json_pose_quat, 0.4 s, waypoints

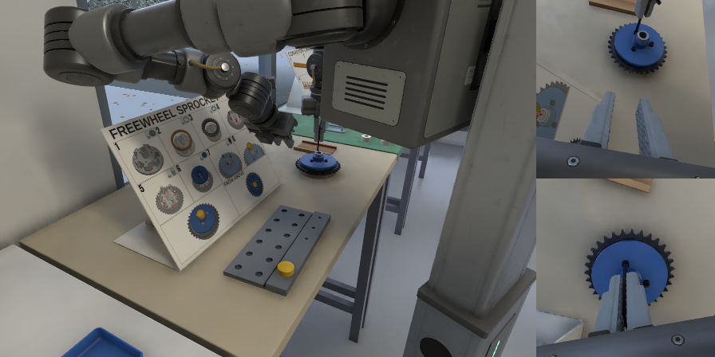R 435 -153 980, 0 1 -100, -63 -77 -1, 5. L 374 38 1030, 24 -66 -71, -94 -34 0, 24. Base. Camera -264 600 1358, 70 -56 -45, -63 -78 0
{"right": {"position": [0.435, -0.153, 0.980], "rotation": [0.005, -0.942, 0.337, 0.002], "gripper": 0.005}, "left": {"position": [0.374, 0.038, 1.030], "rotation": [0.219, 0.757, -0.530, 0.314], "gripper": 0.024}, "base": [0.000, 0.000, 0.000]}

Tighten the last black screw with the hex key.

{"right": {"position": [0.435, -0.153, 0.978], "rotation": [0.005, -0.954, 0.298, 0.003], "gripper": 0.000}, "left": {"rotation": [0.221, 0.759, -0.528, 0.311]}}
